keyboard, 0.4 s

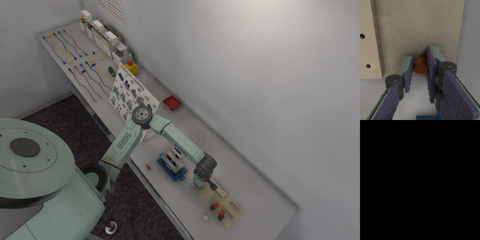R 138 1072 368, -1 100 0, -76 0 -65, 17. Base. Camera 1094, 2 81 59, 100 -3 0

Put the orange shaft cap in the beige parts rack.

> z10
